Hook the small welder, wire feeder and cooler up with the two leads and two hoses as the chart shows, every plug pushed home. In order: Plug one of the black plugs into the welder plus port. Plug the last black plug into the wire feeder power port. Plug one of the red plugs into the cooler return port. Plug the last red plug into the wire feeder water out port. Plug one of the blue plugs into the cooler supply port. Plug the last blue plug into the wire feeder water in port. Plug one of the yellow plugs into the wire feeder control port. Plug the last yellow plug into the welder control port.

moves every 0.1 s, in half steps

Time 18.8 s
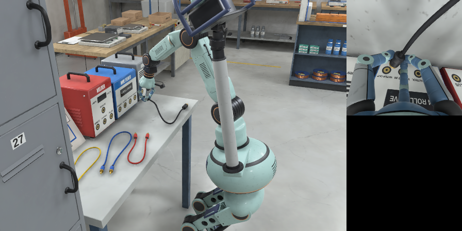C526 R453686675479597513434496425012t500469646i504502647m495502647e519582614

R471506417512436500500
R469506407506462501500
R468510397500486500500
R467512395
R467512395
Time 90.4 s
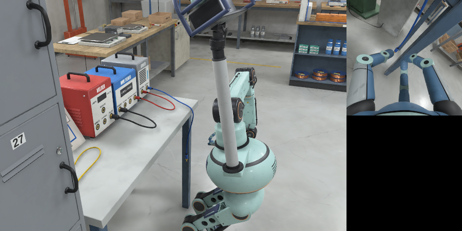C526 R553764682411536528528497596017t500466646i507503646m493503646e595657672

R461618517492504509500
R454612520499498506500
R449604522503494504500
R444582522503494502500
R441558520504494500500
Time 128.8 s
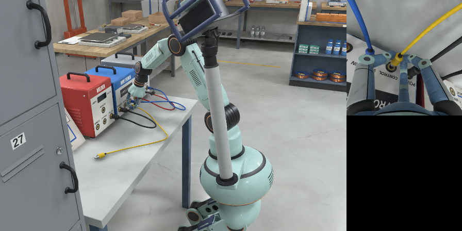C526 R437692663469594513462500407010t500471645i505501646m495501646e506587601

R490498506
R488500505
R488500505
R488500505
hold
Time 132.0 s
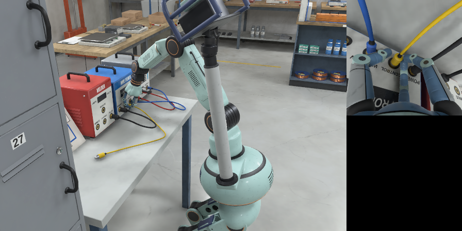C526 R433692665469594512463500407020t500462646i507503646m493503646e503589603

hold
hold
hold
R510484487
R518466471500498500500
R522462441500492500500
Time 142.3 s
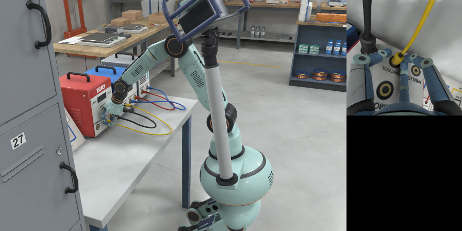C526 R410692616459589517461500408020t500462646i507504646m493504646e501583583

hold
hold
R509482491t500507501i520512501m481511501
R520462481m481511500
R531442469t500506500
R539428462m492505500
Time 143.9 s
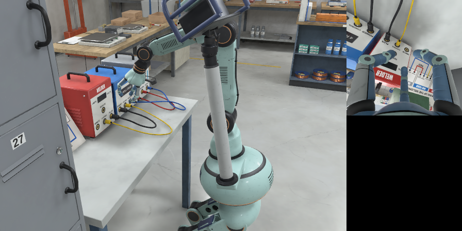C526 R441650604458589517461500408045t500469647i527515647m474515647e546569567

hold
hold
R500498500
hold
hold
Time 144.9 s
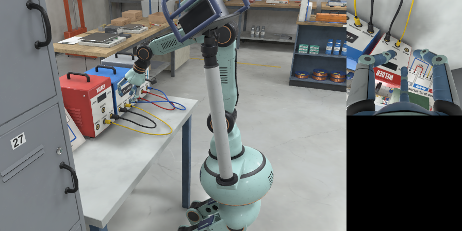C526 R441650604459589517461500408045t500469647i527515647m474515647e546569567

hold
hold
hold
hold
hold
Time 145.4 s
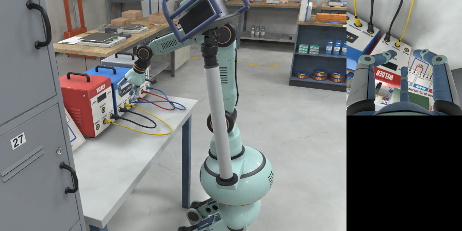C526 R441650604459589517461500408045t500469647i527515647m474515647e546569567

done
